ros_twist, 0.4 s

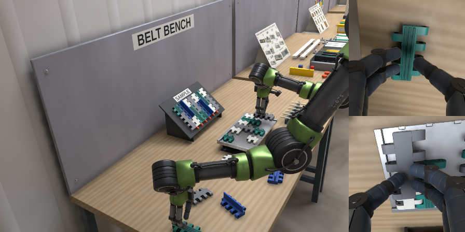R 533 -271 921, 0 -1 -100, 1 100 -1, 6, tips 0 -11 145, 12 12 147, -12 12 147. L 506 491 874, 0 0 -100, 5 -100 0, 16, tips 0 17 145, 12 -16 147, -12 -16 146. Base. Camera 36 1111 1641, 54 -71 -45, -82 -57 -8

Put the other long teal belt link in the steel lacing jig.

right_twist: {linear: {x: 0.001, y: -0.003, z: -0.002}, angular: {x: 0.00, y: 0.00, z: 0.00}}
right_gripper: {position: 0.000}
right_thumb: {thumb_x: 0.000, thumb_y: 0.000, thumb_z: 0.000}
right_index: {index_x: 0.000, index_y: 0.000, index_z: 0.000}
right_middle: {middle_x: 0.000, middle_y: 0.000, middle_z: 0.000}
left_twist: {linear: {x: -0.001, y: -0.002, z: 0.001}, angular: {x: 0.00, y: 0.00, z: 0.00}}
left_gripper: {position: 0.016}
left_thumb: {thumb_x: 0.000, thumb_y: 0.000, thumb_z: 0.000}
left_index: {index_x: 0.000, index_y: 0.000, index_z: 0.000}
left_middle: {middle_x: 0.000, middle_y: 0.000, middle_z: 0.000}
cmd_vel: {linear: {x: 0.000, y: 0.000}, angular: {z: 0.000}}
